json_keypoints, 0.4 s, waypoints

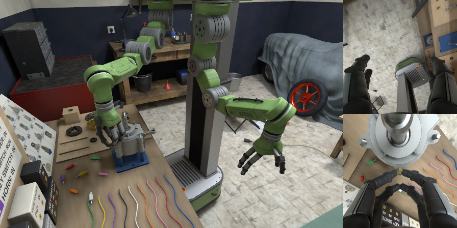R 560 211 161, 0 0 -100, -52 85 0, 7, tips 18 -11 147, 18 12 146, -18 7 146, -18 -7 146. L 114 573 70, 0 0 -100, 85 -53 0, 126, tips 18 74 147, 18 -74 147, -18 -74 147, -18 74 147. Base. Camera 693 832 645, -47 -71 -52, -83 55 -1
{"right": {"points": [560.3, 211.1, 280.6, 567.4, 199.6, 160.6, 553.2, 222.8, 160.6], "thumb": [18.1, -11.5, 147.0], "index": [18.4, 11.7, 146.4], "middle": [-18.4, 6.5, 146.2], "ring": [-18.4, -6.6, 146.1]}, "left": {"points": [114.0, 572.3, 190.0, 176.5, 534.4, 70.0, 52.1, 611.1, 70.0], "thumb": [18.4, 74.0, 146.6], "index": [18.4, -74.1, 146.5], "middle": [-18.4, -74.1, 146.5], "ring": [-18.4, 74.1, 146.5]}, "base": [0.0, 0.0, 0.000]}

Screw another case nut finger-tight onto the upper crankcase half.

{"right": {"points": [561.8, 196.8, 279.3, 558.2, 187.1, 159.4, 564.4, 206.1, 159.3], "thumb": [18.1, -7.4, 145.3], "index": [18.4, 9.9, 145.5], "middle": [-18.4, 3.9, 145.1], "ring": [-18.4, -4.0, 145.0]}, "left": {"points": [114.0, 572.7, 189.9, 176.5, 534.5, 70.0, 52.1, 611.3, 69.9]}, "base": [0.0, -0.1, 0.000]}
